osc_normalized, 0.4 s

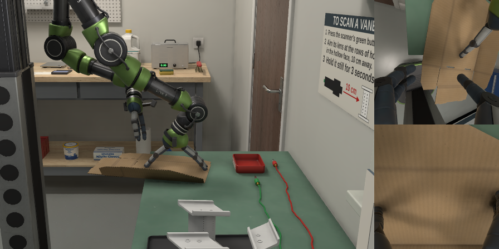R 461 -172 817, 1 1 -100, 98 -18 0, 126, tips 0 -103 126, 12 103 128, -12 103 128. L 335 -24 900, 11 -40 -91, -17 -91 38, 80, tips 0 49 145, 12 -48 147, -12 -48 147. Base. Camera 345 -1570 1397, 11 95 -28, 99 -11 0

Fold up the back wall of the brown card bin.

[-0.106, 0.012, 0.048, 0.000, 0.000, 0.000, -1.00, 0.000, 0.000, 0.000, 0.000, -0.007, 0.001, 0.000, -0.007, 0.000, 0.008, -0.028, -0.005, -0.005, 0.009, -0.102, -0.28, 0.000, 0.000, 0.000, 0.000, 0.000, 0.000, 0.000, 0.000, 0.000, 0.000, 0.000, 0.000]
